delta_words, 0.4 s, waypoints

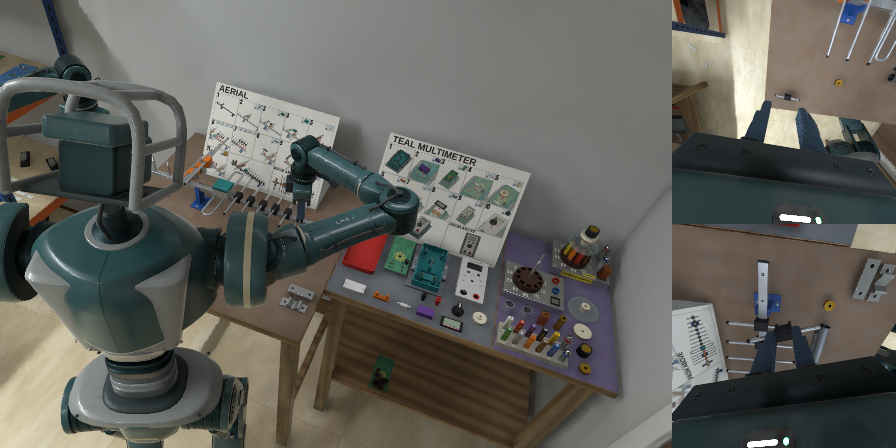R 3 909 941, 0 100 0, -1 0 -100, 23. L -521 775 968, 0 100 0, 91 0 -40, 36. Base. Camera 1056, 8 71 70, 99 -11 0

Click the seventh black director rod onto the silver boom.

R right 36 down 16 away 26 cw 16 close 11 L right 0 B500500500
